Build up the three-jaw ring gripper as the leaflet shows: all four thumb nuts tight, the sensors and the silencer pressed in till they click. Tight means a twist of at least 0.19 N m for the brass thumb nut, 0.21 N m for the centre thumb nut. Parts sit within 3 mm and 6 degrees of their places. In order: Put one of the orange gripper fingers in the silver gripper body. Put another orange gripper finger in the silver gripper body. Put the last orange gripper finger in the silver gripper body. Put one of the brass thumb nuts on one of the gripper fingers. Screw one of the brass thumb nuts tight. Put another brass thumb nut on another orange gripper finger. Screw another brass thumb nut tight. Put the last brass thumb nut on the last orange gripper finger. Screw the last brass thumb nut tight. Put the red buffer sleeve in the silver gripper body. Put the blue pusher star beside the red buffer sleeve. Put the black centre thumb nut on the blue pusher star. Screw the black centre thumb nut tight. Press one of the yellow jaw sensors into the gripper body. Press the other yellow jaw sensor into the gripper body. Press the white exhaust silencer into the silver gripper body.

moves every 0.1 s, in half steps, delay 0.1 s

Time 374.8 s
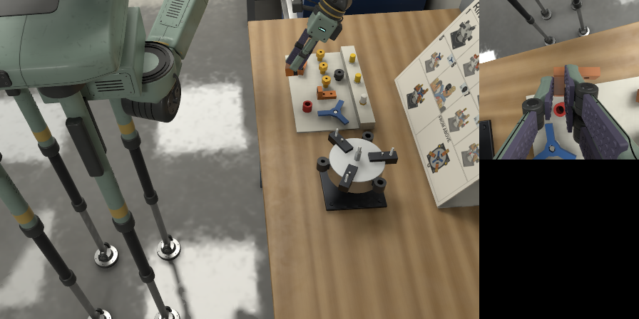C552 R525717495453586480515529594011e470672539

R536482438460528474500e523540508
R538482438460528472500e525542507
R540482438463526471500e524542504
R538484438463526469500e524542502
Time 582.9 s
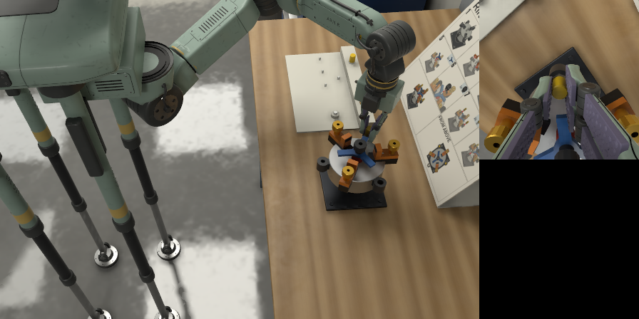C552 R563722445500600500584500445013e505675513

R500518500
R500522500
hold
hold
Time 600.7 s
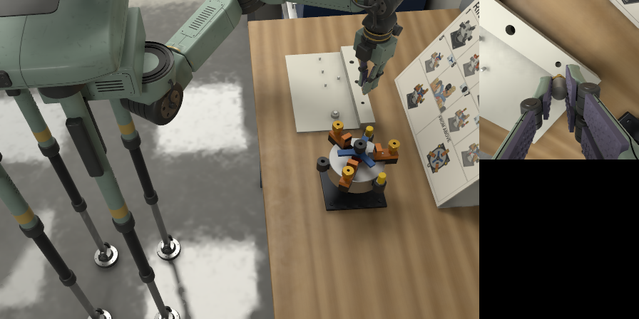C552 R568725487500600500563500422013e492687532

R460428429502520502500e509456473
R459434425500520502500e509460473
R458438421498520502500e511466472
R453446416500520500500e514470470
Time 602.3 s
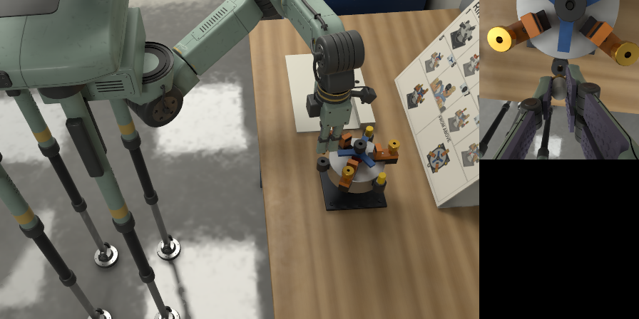C552 R536713427500600501516501401013e507674509

hold
hold
hold
R502506500500496500500
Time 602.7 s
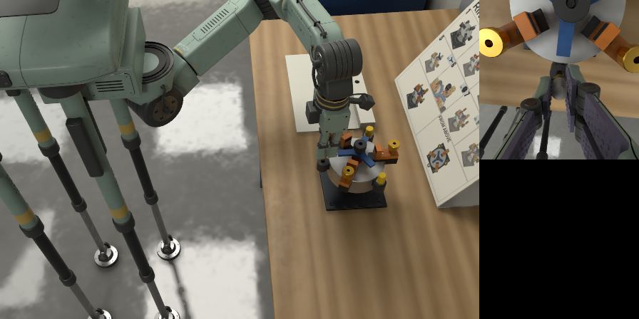C552 R536716427500600500516500401013e507675510

R502514500500492500500
R502520500500492500500
R500520500
R500520500
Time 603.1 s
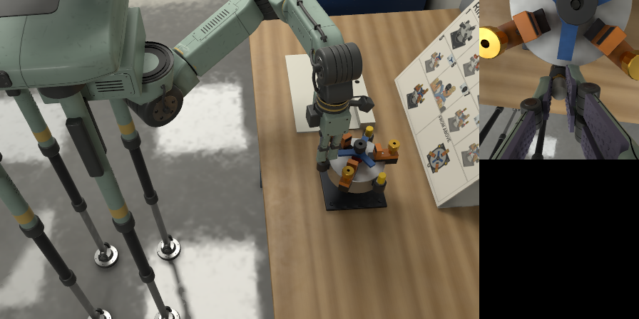C552 R536719427500600500520500402013e508676511

R500518500
hold
hold
hold
R502506500
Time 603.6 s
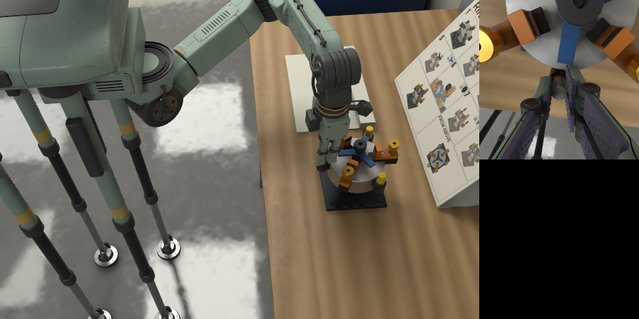C552 R536721427500600500521500402013e508678511

R502512500
R500516500e500500502
R500520500
hold
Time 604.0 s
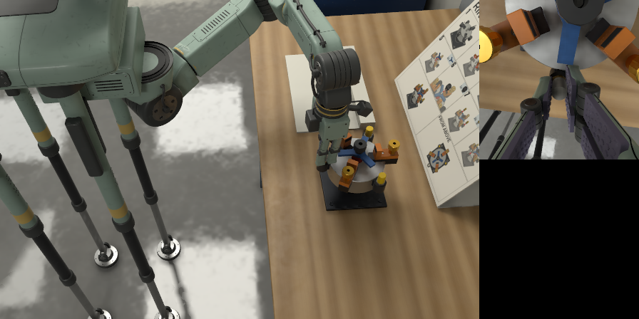C552 R536722427500600500521500402013e508678511

hold
R502514500
R502508500
R502504500
R502500500
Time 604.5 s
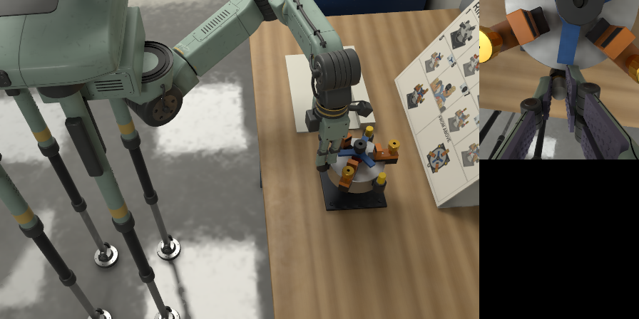C552 R536722427500600500520500402013e508678511

R502496500
R502494500
hold
hold
R500498500
R500502500
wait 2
R500504500500500500510
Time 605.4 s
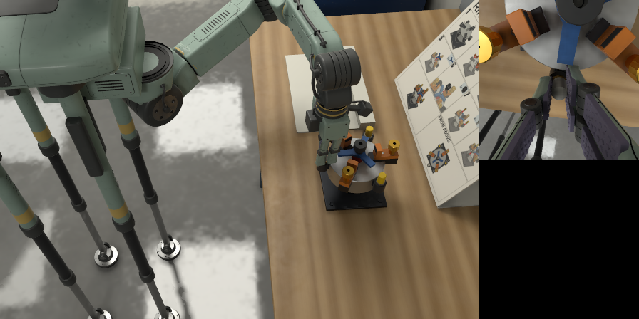C552 R536722427500600500520500402013e508678511

hold
hold
hold
hold
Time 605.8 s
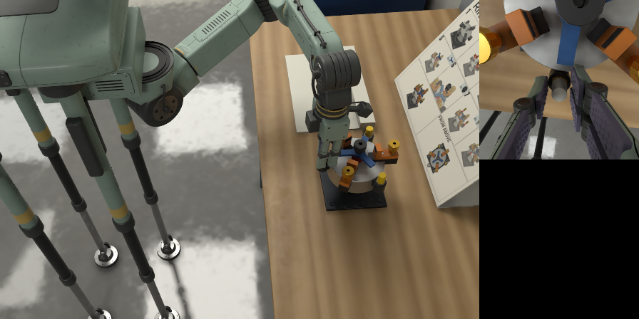C552 R536722427500600500520500402024e508678511

hold
R500492500
R500478500
R500456500e493476493
R500434500e490466488
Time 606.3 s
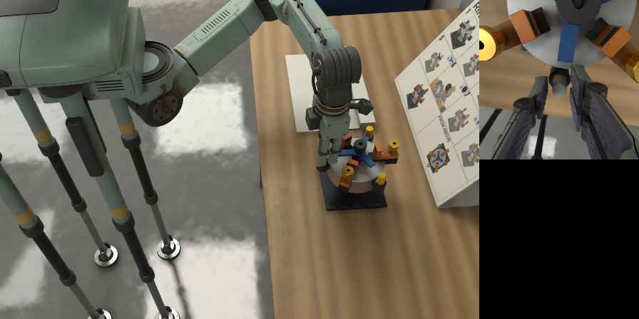C552 R536719427500600500520500402024e508677511

R500420512500500500540e485464495
R500414533500500500540e477468506
R499432561500500500540e468482529
R498458585500500500540e460500551
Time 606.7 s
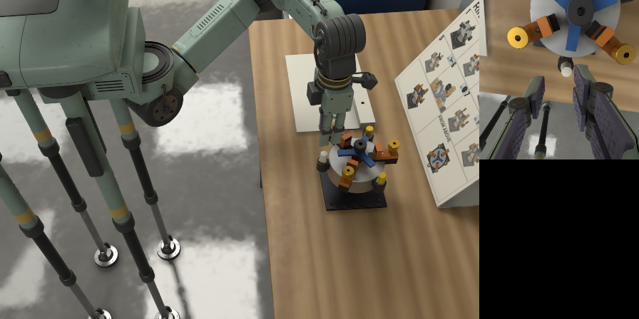C552 R536703431500600500520500402035e505671510

R499480602502500500540e455516565
R500490608502500500540e453522564
R498492606502500500540e448520561
R498492607500500502540e430498560
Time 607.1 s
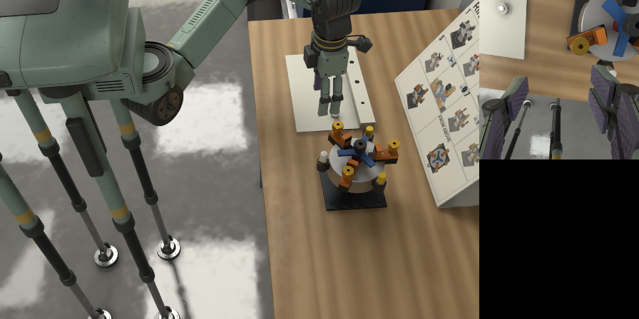C552 R535699452501600500520500402070e495673522

R499494602500500502540e429494552
R499494593502500500537e439496541
R499496571e448492527
R501496551e456484516
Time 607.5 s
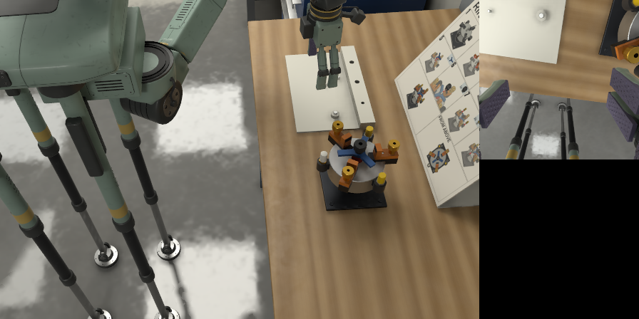C552 R535697472500600500520500402105e482673533

R500498531e472488509
R500498512
hold
hold
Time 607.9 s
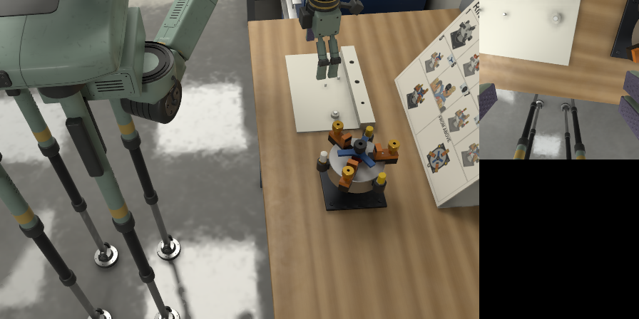C552 R535697477500600500520500402120e476671535

hold
hold
hold
hold
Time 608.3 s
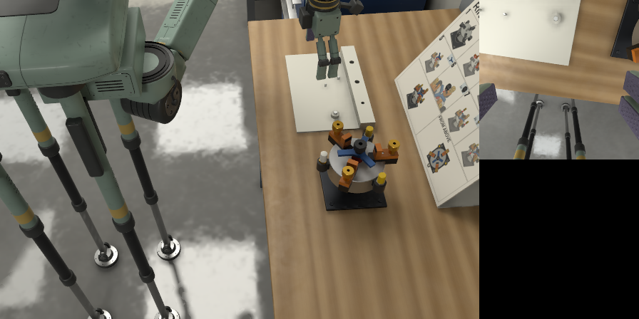C552 R535697477500600500520500402120e476671535

hold
hold
hold
